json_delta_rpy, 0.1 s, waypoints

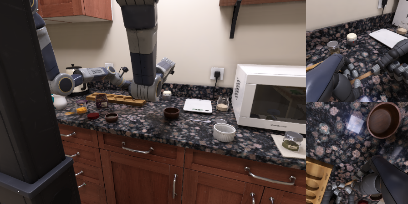R 536 -30 105, 21 89 -40, -16 -38 -91, 0, tips 15 39 125, 16 56 126, 6 43 74, -10 41 66, -22 39 60. L 553 18 78, -12 -54 -83, -98 21 0, 0, tips 17 -35 106, 19 -54 108, 6 -45 67, -10 -41 59, -21 -41 54. Base. Camera -315 -395 409, 88 33 -35, 35 -94 -1

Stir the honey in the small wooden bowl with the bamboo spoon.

{"right": {"position": {"x": -0.4, "y": -0.5, "z": 0.6}, "grip": 0.01, "thumb": {"thumb_x": 1.8, "thumb_y": 10.5, "thumb_z": -3.9}, "index": {"index_x": 1.7, "index_y": -11.0, "index_z": -4.8}, "middle": {"middle_x": 0.0, "middle_y": 0.0, "middle_z": -3.0}, "ring": {"ring_x": 0.0, "ring_y": 0.0, "ring_z": -3.0}, "little": {"little_x": 1.0, "little_y": 0.0, "little_z": -2.0}}, "left": {"position": {"x": -0.2, "y": 0.0, "z": 0.0}, "rotation": {"roll": 0.3, "pitch": 0.1, "yaw": 0.8}, "thumb": {"thumb_x": 0.4, "thumb_y": -2.2, "thumb_z": -1.5}, "index": {"index_x": 0.4, "index_y": 1.6, "index_z": -1.5}, "middle": {"middle_x": 0.0, "middle_y": 0.0, "middle_z": -0.1}, "ring": {"ring_x": -0.1, "ring_y": -0.2, "ring_z": -0.1}, "little": {"little_x": 0.4, "little_y": 0.0, "little_z": -0.1}}, "base": {"forward": -0.3, "left": 0.3, "turn_left": 0.0}}
